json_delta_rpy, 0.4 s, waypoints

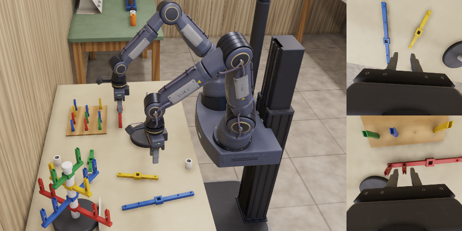R 523 -141 72, 2 0 -100, 1 -100 0, 33. L 398 293 151, 0 0 -100, 16 -99 0, 34. Base. Camera 480 1306 1071, -12 -80 -59, -99 12 3

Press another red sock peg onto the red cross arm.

{"right": {"position": {"x": 76.3, "y": 31.9, "z": 39.9}, "rotation": {"roll": 0.1, "pitch": -5.1, "yaw": 0.0}}, "left": {"position": {"x": 0.3, "y": 0.0, "z": -0.3}}}
